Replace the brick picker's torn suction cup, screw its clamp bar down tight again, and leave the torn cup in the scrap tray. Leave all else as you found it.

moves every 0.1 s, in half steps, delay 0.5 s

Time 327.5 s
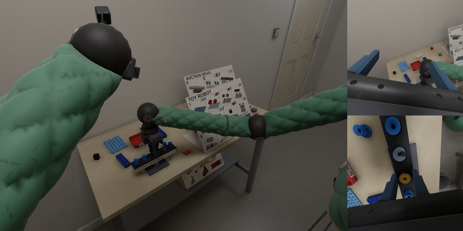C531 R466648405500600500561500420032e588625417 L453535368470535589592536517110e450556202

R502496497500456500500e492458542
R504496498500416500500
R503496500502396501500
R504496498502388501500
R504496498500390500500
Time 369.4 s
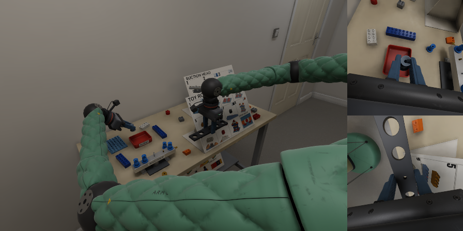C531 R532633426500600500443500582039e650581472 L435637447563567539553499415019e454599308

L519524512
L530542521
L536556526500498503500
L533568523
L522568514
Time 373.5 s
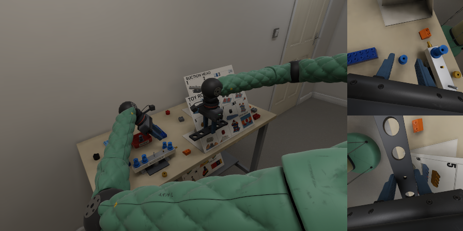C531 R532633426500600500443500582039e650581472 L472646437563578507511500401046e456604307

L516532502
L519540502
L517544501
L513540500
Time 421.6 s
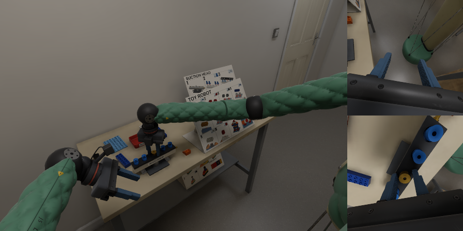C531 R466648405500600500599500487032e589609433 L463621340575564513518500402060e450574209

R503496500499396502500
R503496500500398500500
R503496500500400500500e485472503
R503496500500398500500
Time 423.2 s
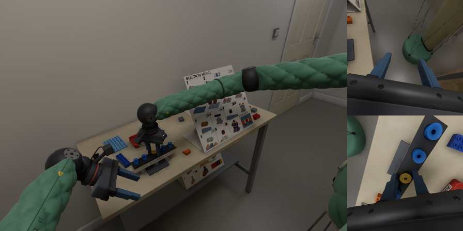C531 R466648405500600500401500516032e585579449 L463622339575564513518500402060e450574209

R503496500500406500500
R503498500500438500500
R503496500
hold
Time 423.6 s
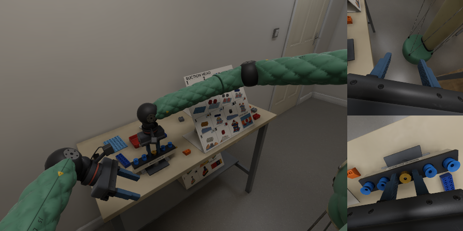C531 R466648405500600500419500442032e583572450 L463622339575564513518500402060e450574209

R503496500500500500468
hold
hold
hold
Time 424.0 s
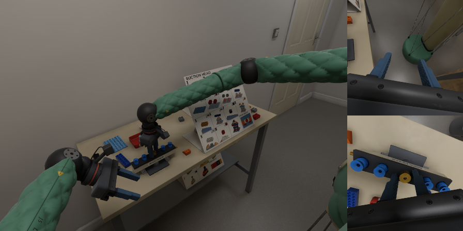C531 R466648405500600500461500408032e583569450 L463621339575564513517500402060e450573209

R503498500500508500500
R503498500500546500500
R503498500500588500500
R503498500500608500500
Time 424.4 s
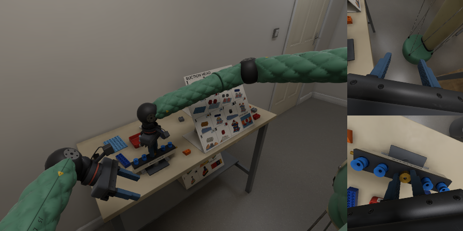C531 R466648405500600500462500408023e583569450 L463622339575564513518500402060e450573209

R503498500500612500500
R503498500500610500500
R503498500500612500500
R503498500500612500500e496538482
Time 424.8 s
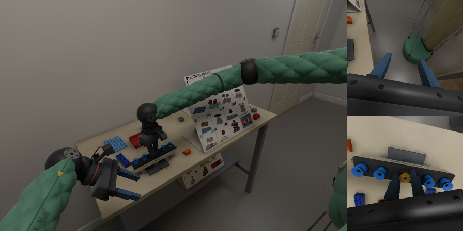C531 R466648405500600500449500414023e583570450 L463621339575564513517500402060e450573209

R503498500500610500500
R503498500500612500500
R503498500500612500500
R503498500500610500500
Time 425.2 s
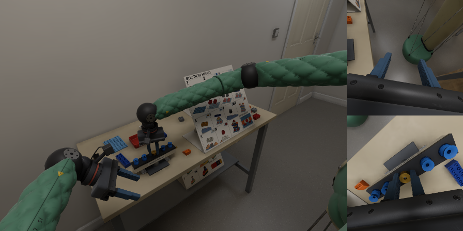C531 R466648405500600500401500490023e584574449 L463622339575564513518500402060e450573209

R503498500500610500500e497540478
R503498500500610500500
R503498500500610500500
R503498500500610500500
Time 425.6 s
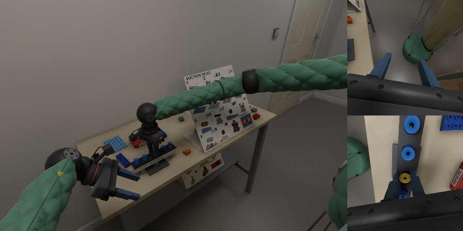C531 R466648405501600500419500559023e585581448 L463621339575564513518500402060e450573209

R503498500500612500500
R503498500500612500500e498544470
R503498500500608500500
R503498500500612500500
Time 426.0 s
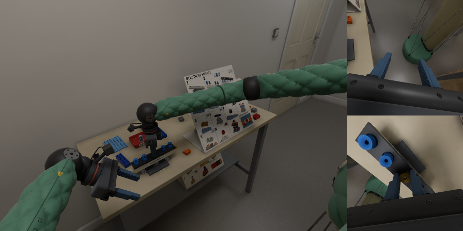C531 R466648405500600500489500599023e586588445 L463622339575564513518500402060e450574209

R503498500500614500500
R503498500500612500500e492544461
R504498498500612500500
R504498498500614500500
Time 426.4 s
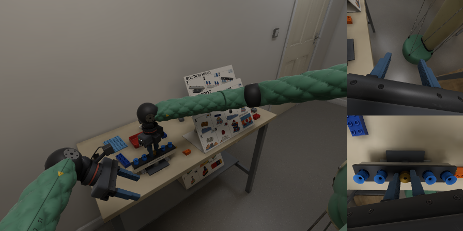C531 R466648405500600500566500575023e588596442 L463621339575564513518500402060e450574209

R504498498500614500500
R504498498500614500500
R502498497500606500500e485542448
R503498500501564498500
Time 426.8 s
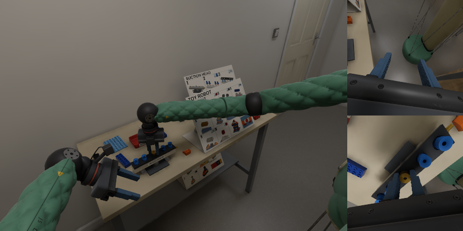C531 R466648405500600500600500492022e589605436 L463622339575564513518500402060e450574209

R503498500501524498500
hold
hold
R501498498499500502514
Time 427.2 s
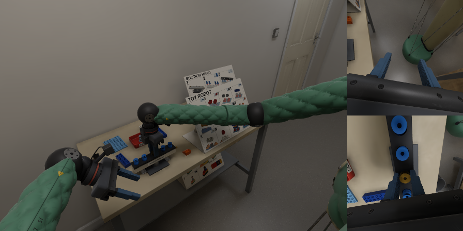C531 R466648405499600500561500421023e589615428 L463621339575564513517500402060e450574209

R501498498499500502510
hold
R503496500
hold
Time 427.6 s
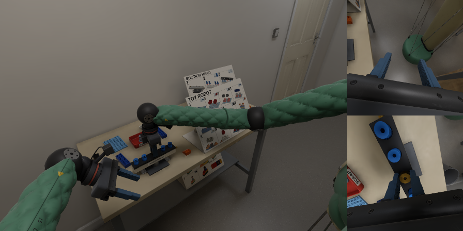C531 R466648405500600500544500410022e589618425 L463621339575564513518500402060e450574209

hold
R503496500500494500500
R503498500500462500500
R503498500500426500500
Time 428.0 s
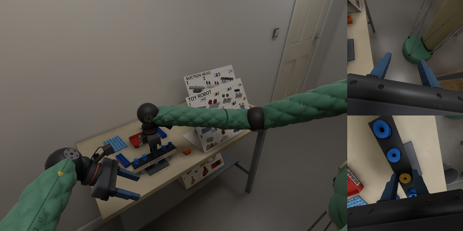C531 R466648405500600500544500410032e589619424 L463622340575564513518500402060e450574209

R503496500500412500500
R503494500500408500500
R503496500500406500500
R503496500499408502500
R503496500499408502500e488468516
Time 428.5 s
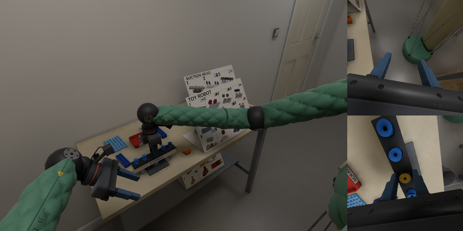C531 R466648405500600500555500417032e589617426 L463621339575564513518500402060e450574209

R503494500500408500500
R503496500500408500500
R503496500500408500500
R504498498500410500500
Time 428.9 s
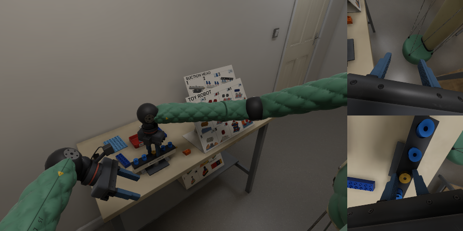C531 R466648405500600500593500462032e588608434 L463622340575564513518500402060e450574209

R503494500500414500500
R504496501499446502500
R503496500499480502500
hold
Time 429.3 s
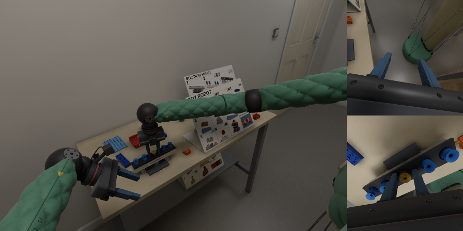C531 R466648405500600500595500531032e588601439 L463621339575564513518500402060e450574209

R503496500500500500468
hold
hold
hold
